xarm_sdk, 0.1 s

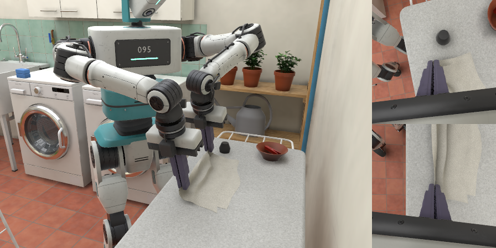R 581 -41 918, -11 23 -97, 78 62 6, 2. L 409 131 920, -25 30 -92, 76 65 0, 2. Camera 1225 -338 1345, -85 40 -35, 42 91 1
right.set_servo_cartesian([581.4, -40.6, 918.3, 176.4, -14.7, 129.5])
right.set_gripper_position(12)
left.set_servo_cartesian([408.7, 131.2, 919.7, -179.9, -23.1, 130.2])
left.set_gripper_position(16)

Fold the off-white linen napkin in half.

right.set_servo_cartesian([574.8, -50.1, 904.3, 178.6, -14.0, 129.0])
right.set_gripper_position(0)
left.set_servo_cartesian([400.7, 125.2, 904.6, -179.7, -23.3, 129.8])
left.set_gripper_position(34)
